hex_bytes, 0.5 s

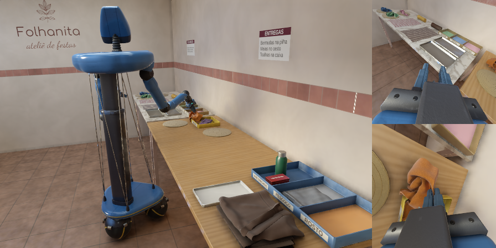R 63 615 2609, 37 85 38, 59 -53 61, 6. L -645 447 2667, 51 37 77, 83 0 -55, 29. Base. Camera 720, -1 28 96, 100 4 0

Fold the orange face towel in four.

7AC8F35E97CB8167E0EBB800800800800800800AFA800800800
